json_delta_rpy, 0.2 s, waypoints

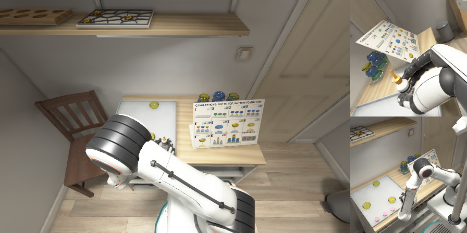R 418 218 108, 92 -19 -34, -22 -98 -4, 27, tips 22 39 177, 34 87 178, 9 88 178, -14 59 84, -31 58 76. Base. Head 0 50. Camera 17 159 828, 64 0 -77, 0 -100 0

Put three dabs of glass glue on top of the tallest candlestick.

{"arm": {"position": {"x": -9.5, "y": -0.8, "z": -14.6}, "rotation": {"roll": -1.9, "pitch": 3.2, "yaw": 1.7}, "grip": 0.09, "thumb": {"thumb_x": -0.1, "thumb_y": 8.6, "thumb_z": -1.7}, "index": {"index_x": -0.5, "index_y": -3.9, "index_z": -1.0}, "middle": {"middle_x": -0.3, "middle_y": -4.7, "middle_z": -1.9}, "ring": {"ring_x": -0.2, "ring_y": 0.5, "ring_z": -0.5}, "little": {"little_x": 0.7, "little_y": 0.1, "little_z": -0.4}}, "base": {"forward": 0.1, "left": 0.0, "turn_left": 0.0}}
